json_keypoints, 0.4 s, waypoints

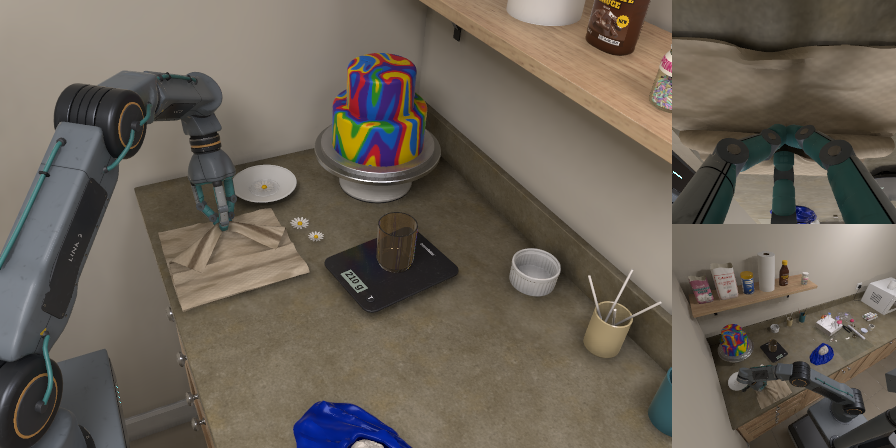R 447 405 45, 0 -38 -93, 87 -45 18, 0, tips 0 -4 148, 4 5 149, -10 6 147. Camera 253 -604 844, 32 71 -62, 92 -40 1
{"arm": {"points": [447.1, 450.3, 156.4, 438.1, 409.8, 43.3, 455.5, 400.7, 46.9], "thumb": [0.0, -4.0, 148.3], "index": [3.7, 4.8, 148.7], "middle": [-10.5, 5.9, 147.2]}}

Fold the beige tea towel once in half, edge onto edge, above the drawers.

{"arm": {"points": [447.0, 460.9, 138.6, 420.5, 429.8, 21.8, 473.2, 402.7, 32.6], "thumb": [0.0, 25.3, 127.6], "index": [-30.0, -17.4, 116.0], "middle": [21.2, -12.2, 120.5]}}
